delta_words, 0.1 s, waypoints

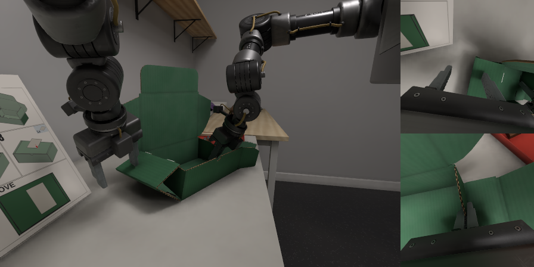R 44 234 675, -41 85 33, 62 0 79, 2. L -173 184 443, -7 89 45, 61 -32 73, 70. Base. Camera 1052, 0 22 97, 100 -1 0

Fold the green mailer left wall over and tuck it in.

R left 2 down 12 away 1 tipnear 1 tipright 1 close 2 L right 10 up 3 away 15 tipaway 5 ccw 1 tipright 1 open 1 B500500500
